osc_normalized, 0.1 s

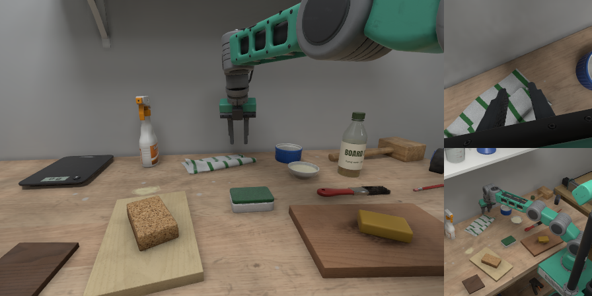R 774 159 951, 31 -9 -94, -19 -98 3, 36. Camera 47 280 1150, 95 -8 -30, -9 -100 -1

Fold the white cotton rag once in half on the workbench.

[0.011, -0.050, 0.004, 0.012, -0.014, -0.094, 0.33]
